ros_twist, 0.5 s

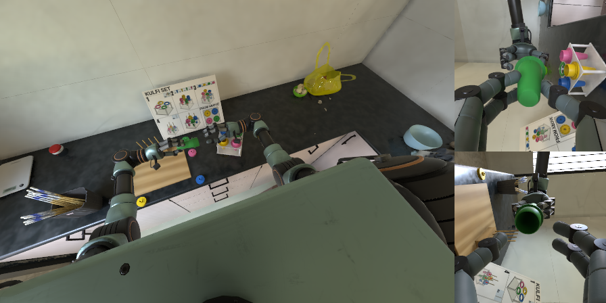R 514 -71 250, 0 100 -6, 0 6 100, 54, tips 0 -36 146, 12 35 147, -12 35 147. L 512 54 247, 0 -100 -6, 1 6 -100, 20, tips 0 19 146, 12 -19 147, -12 -16 146. Base. Head -20 61. Camera 116 -22 832, 45 -16 -88, -33 -94 0

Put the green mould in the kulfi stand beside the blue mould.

right_twist: {linear: {x: -0.010, y: 0.010, z: 0.003}, angular: {x: 0.08, y: 0.00, z: 0.00}}
right_gripper: {position: 0.054}
right_thumb: {thumb_x: 0.000, thumb_y: 0.000, thumb_z: 0.000}
right_index: {index_x: 0.000, index_y: 0.000, index_z: 0.000}
right_middle: {middle_x: 0.000, middle_y: 0.000, middle_z: 0.000}
left_twist: {linear: {x: -0.005, y: -0.020, z: 0.004}, angular: {x: -0.10, y: 0.00, z: 0.00}}
left_gripper: {position: 0.005}
left_thumb: {thumb_x: 0.000, thumb_y: 0.000, thumb_z: 0.000}
left_index: {index_x: 0.000, index_y: 0.000, index_z: 0.000}
left_middle: {middle_x: 0.000, middle_y: 0.000, middle_z: 0.000}
cmd_vel: {linear: {x: 0.000, y: 0.000}, angular: {z: 0.000}}
head: {pan: 0.00, tilt: 0.00}
